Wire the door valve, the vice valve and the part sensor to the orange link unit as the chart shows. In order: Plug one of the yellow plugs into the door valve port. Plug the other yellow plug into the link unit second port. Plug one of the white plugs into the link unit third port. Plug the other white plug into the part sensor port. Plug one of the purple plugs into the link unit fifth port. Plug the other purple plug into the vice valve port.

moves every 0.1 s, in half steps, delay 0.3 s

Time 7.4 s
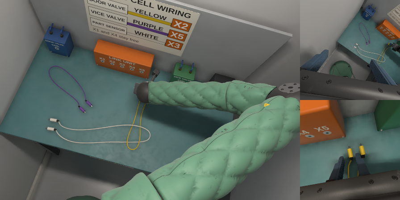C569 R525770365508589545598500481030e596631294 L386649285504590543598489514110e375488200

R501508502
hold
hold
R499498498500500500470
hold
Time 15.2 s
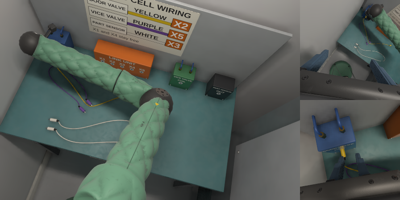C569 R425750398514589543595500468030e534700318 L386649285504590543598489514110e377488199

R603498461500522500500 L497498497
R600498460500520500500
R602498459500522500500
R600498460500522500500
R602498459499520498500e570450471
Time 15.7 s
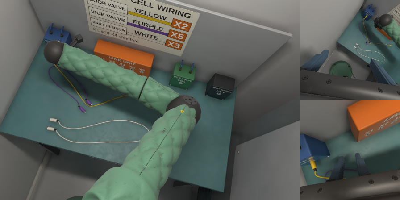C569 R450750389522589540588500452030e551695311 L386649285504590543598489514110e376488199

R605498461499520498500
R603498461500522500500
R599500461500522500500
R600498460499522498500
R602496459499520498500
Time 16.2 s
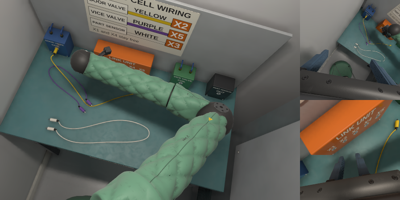C569 R479750378529589535577500436030e573681301 L386649285504590543598489514110e376488199

R602498459500520500500e552400485
R600498460500522500500
R595508463500520500500
R585520469500516500500
R566534481499512498500
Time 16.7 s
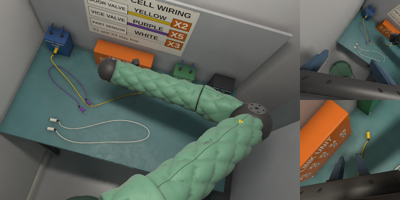C569 R509751367536589528561500421030e592652293 L386649285504590543598489514110e375488200

R544544490499508498500
R520540496
R508524499
R502510499
hold
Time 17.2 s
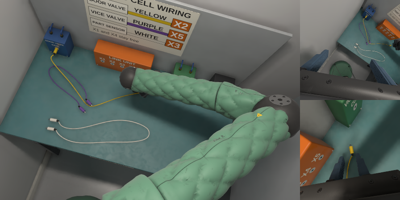C569 R527760362539589523551500414030e595644292 L386649285504590543598489514110e375488200

hold
hold
hold
hold
R502504499
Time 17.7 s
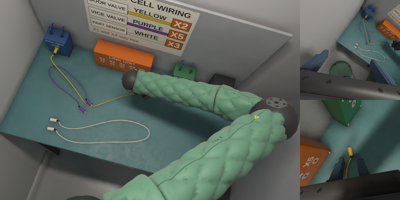C569 R528763362540589523551500414030e595645292 L386649285504590543598489514110e375488200

R504512500
R508528503
R513540505
R516542506
R516538506
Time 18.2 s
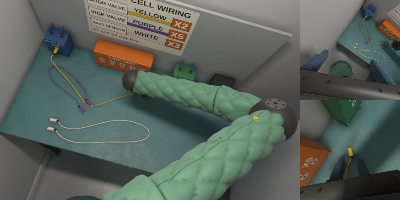C569 R528765363539589523551500414030e594648291 L386649285504590543598489514110e375488200

R510526504
R505516502
R502506499
hold
hold
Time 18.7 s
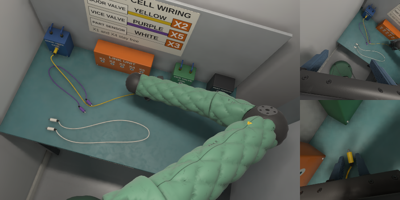C569 R532775365539589523551500414030e593655289 L386649285504590543598489514110e375488200

R500496496501500502470
hold
R499496498
hold
hold
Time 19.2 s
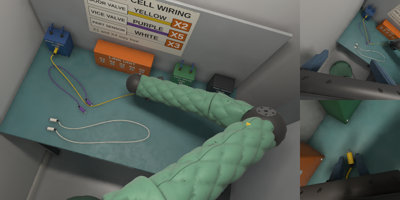C569 R532776365539589523551500414030e594655289 L386649285504590543598489514110e375488200

hold
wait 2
R497486497
R495474498
R490456498
R483440496
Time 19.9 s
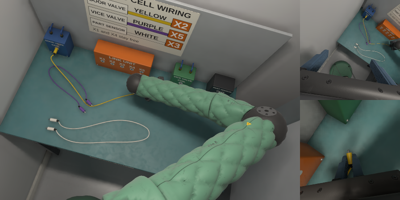C569 R532776365539589523551500414013e594655289 L386649285504590543598489514110e375488200

R472420496499498498500
R457414496500492500500
R436424498500480500500
R415444499500468500500
R400470499500460500500
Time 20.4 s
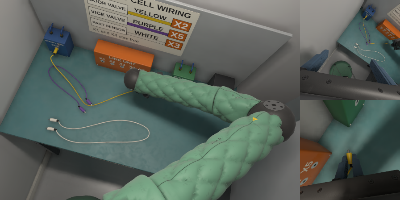C569 R527761365539589524553500415013e595645292 L386649285504590543598489514110e375488200

R396490500500456500500
R390498501500454500500e468584507
R389502499500452500500
R390504501502452499500
R394508505502454499500
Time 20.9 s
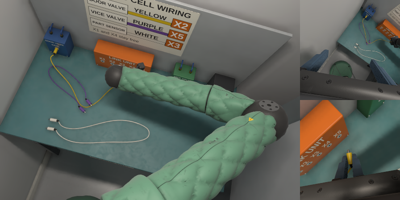C569 R506752365530589534575500434013e592654293 L386649285504590543598489514110e375488200

R422524526500464500500
R455540549501474502500
R486542556501486502500
R507532553
R512516538
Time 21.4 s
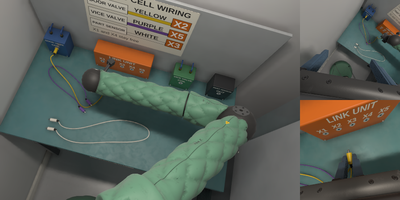C569 R478756369515589543595499469013e581674296 L386649285504590543598489514110e376488200

R507504521
R503498507
hold
hold
R499496498
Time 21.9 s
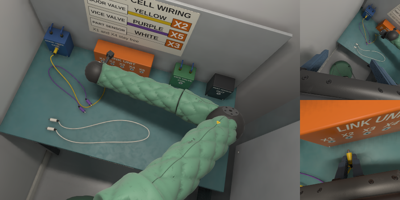C569 R478764381511589544597500475013e577680297 L386649285504590543598489514110e376488199

R500496500
R504496505
R508496510
R513496516
R515494520498500501500
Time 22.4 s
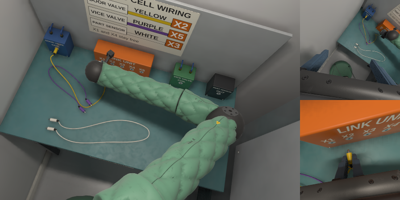C569 R478763382512589544597500475013e577680297 L386649285504590543598489514110e376488200

R512494519e498494510
R507496517e495498509
R504496514
R503496512
R504496516
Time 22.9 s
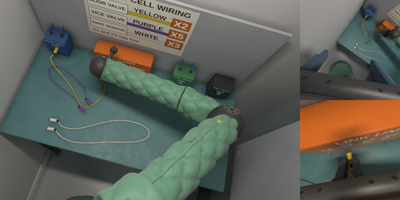C569 R481763387511590543597500475013e577677299 L386649285504590543598489514110e376488199

R504496516
R504496514
hold
hold
hold
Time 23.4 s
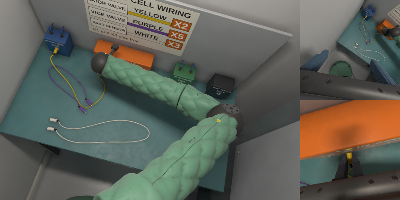C569 R482763389511590542597500475013e576678299 L386649284504590543598489514110e376488200

R501496502
R499496498
hold
R498496496
hold
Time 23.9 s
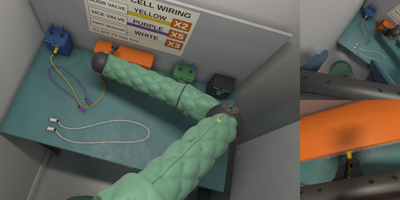C569 R482763390511590543597500475013e576678299 L386649285504590543598489514110e376488200

hold
R499496498502498499517
hold
R499496498500500500500
hold
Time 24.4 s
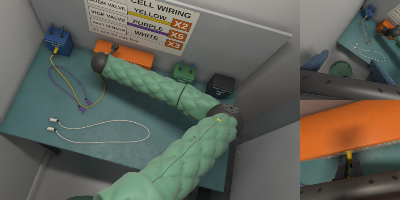C569 R482763390511589543597500476013e577678299 L386649285504590543598489514110e376488200

hold
hold
R500492494
R499482492
R496466486
R493448477500498500500
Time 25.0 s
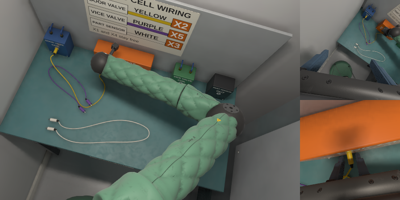C569 R482763390511589543597500476030e577678299 L386649285504590543598489514110e376488200

R480442463500488500500
R462450444500470500500
R447466431500456500500
R440484428500448500500
R439496432500446500500
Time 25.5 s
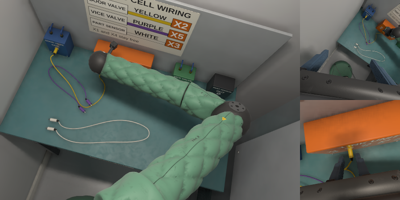C569 R480754385510589544598500479030e580672299 L386649285504590543598489514110e376488199

R438500430500444500500
R439500432500446500500
R438500428498446501500e499494507
R438498428499444503500
R442498429501446502500
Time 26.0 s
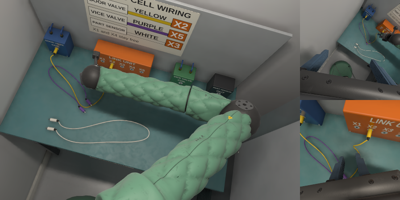C569 R465750368489589544597499525030e583667298 L386649285504590543598489514110e376488200

R441498427500446500500
R441500425500444500500
R441500427498446501500
R441500427498446501500
R441504427500446500500
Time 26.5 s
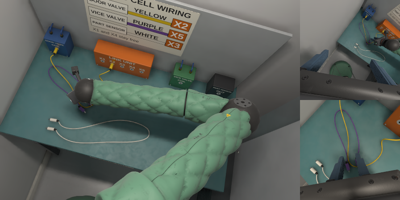C569 R447751347468589531568499573030e581667300 L386649285504590543598489514110e376488199

R440514430500446500500
R448528442500456500500
R460544460500472500500
R476546478498486501500
R488534492498494501500
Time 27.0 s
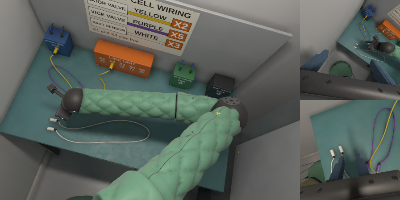C569 R431754329457589512525499597030e574676303 L386649285504590543598489514110e376488200

R496516495
R498504496
hold
hold
R497504499
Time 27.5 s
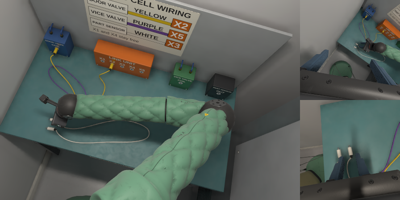C569 R426763325455589506515500599030e571681303 L386649285504590543598489514110e376488199

R493514499
R488528498
R485540500503500501500
R483542501
R483538501
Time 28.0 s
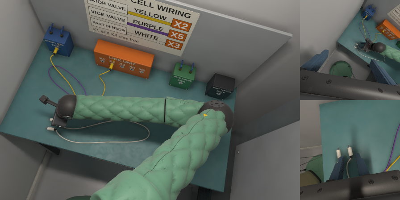C569 R426765325455589506515500599030e570683303 L386649285504590543598489514110e376488199

R487528499
R490518498
R495506498
hold
hold
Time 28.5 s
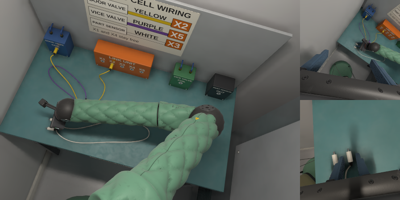C569 R422776326455589507515500599030e565691301 L386649285504590543598489514110e376488199

R499496498500500500470
hold
hold
hold
hold
hold
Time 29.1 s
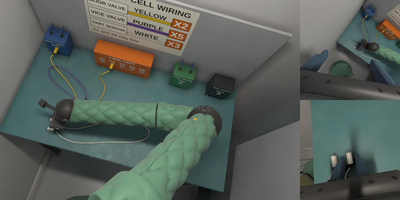C569 R421776326455589507515500599013e564691302 L386649285504590543598489514110e376488200

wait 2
R501488497
R504474500
R508452503
R511434506
R523418514500508500500
R535412522500518500500e535436511
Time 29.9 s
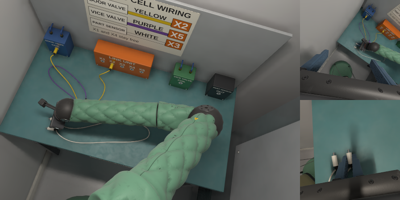C569 R422773326455589507515499599012e566688302 L386649285504590543598489514110e376488199

R549426529500530500500
R558446536500542500500
R563472537500548500500
R563488537500550500500
R560496534500550500500
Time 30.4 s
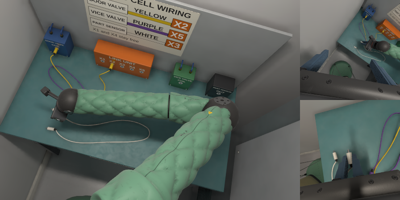C569 R431753333457589515531500595012e576673303 L386649285504590543598489514110e376488199

R559498532502550499500
R559500532502550499500
R561498531500550500500
R561498531500550500500
R560500529501550497500
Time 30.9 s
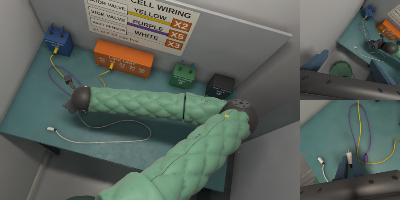C569 R448751343468589533571500570012e584666298 L386649285504590543598489514110e376488200

R561498531501550497500
R562498528500550500500
R564500530500550500500
R562500530502550499500
R561502533502550499500
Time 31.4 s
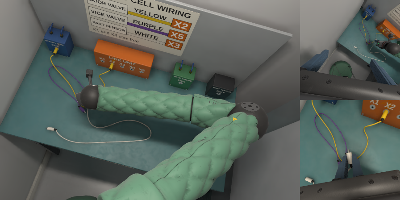C569 R465752352486589543595500530012e587663295 L386649285504590543598489514110e376488200

R562508539500548500500e498502501
R557524554500540500500e493514503
R549536566500528500500e486530502
R533540564500514500500e483538501
R519532557502504499500e481532506
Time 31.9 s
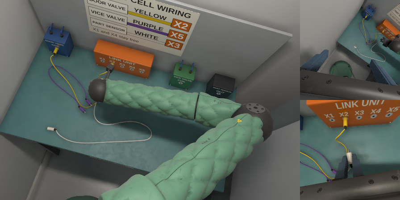C569 R482754362506589545599500485012e588662294 L386649285504590543598489514110e376488199

R511518541
R506504524
R502496510500500500500
hold
hold
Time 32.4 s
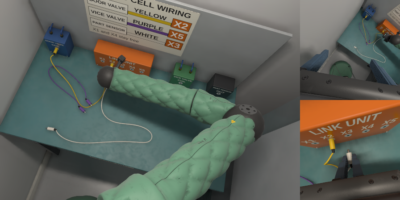C569 R489763377511589544597500475012e585668295 L386649285504590543598489514110e376488200

hold
R504498505
R509498511
R513498516
R514496518
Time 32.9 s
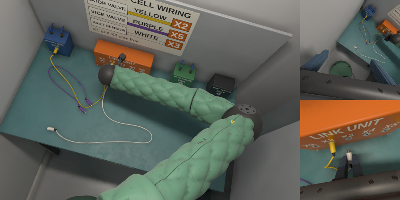C569 R490763378511589544597500475012e585668295 L386649285504590543598489514110e376488200

R510496520
R507496517
R504496514
R504494514
R504496514
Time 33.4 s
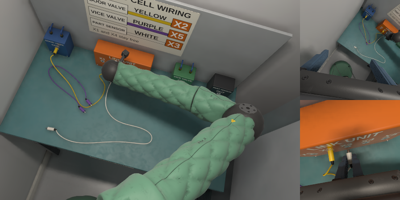C569 R493763384511589544597500475012e585667296 L386649285504590543598489514110e375488199

R504496516
R504496514
hold
hold
hold
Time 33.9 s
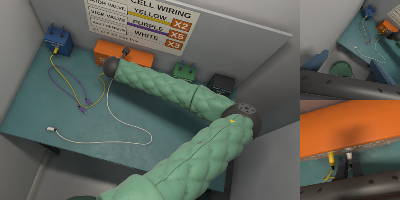C569 R494763386511590543597500476012e584668296 L386649284504590543598489514110e376488200

R500496500
R498496496
hold
hold
hold
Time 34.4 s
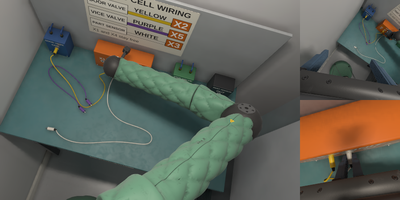C569 R494763387511589544597500475012e584668296 L386649285504590543598489514110e376488200

R498496496502500499518
hold
hold
hold
R501494497
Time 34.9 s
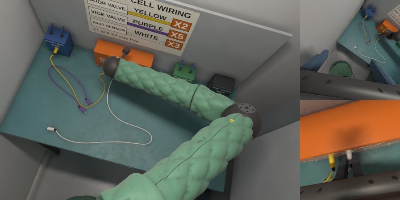C569 R494763387511589544597500475028e584668296 L386649285504590543598489514110e375488199

R500488494
R497476488
R494456481
R486440471500494500500
R465446452500480500500
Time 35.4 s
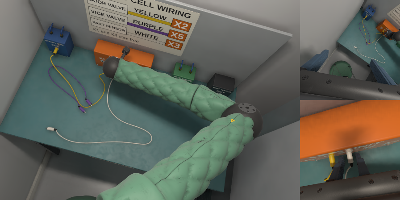C569 R494762386511589544597500475030e585667296 L386649285504590543598489514110e376488199

R446458434500464500500
R432476424500452500500
R425490423498446501500
R422500422498444501500
R424502421500444500500
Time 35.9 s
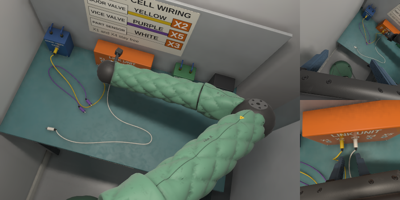C569 R483750372501589546600500499030e589657296 L386649285504590543598489514110e375488199

R423502419500444500500
R423500419500444500500
R423498419500446500500e487518510
R422498418498444501500e483522511
R426500420498444501500e482528510
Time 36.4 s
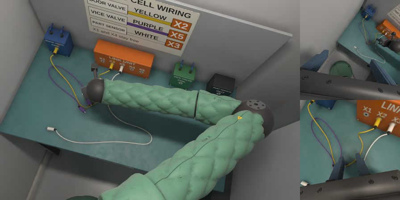C569 R462751352478589540587499549030e588660296 L386649285504590543598489514110e376488200

R428500420500446500500e478534509
R427500418500446500500
R427500418498444501500
R431510423500448500500
R432520426500452500500
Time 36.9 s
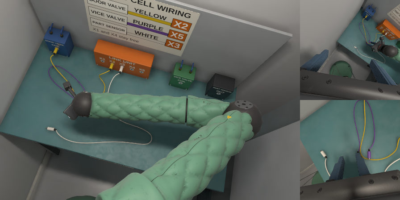C569 R444751332463589526555499583030e584666298 L386649285504590543598489514110e376488199

R445536447500464500500
R462548470498478501500
R479542487
R493524494500498500500
R498510496
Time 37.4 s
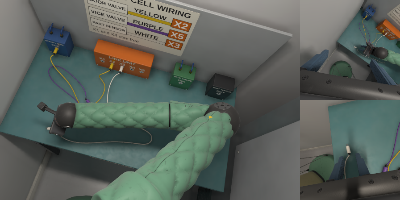C569 R427758315456589508517499599030e574680301 L386649285504590543598489514110e376488200

hold
hold
hold
R495504498
R491514499
R487528499
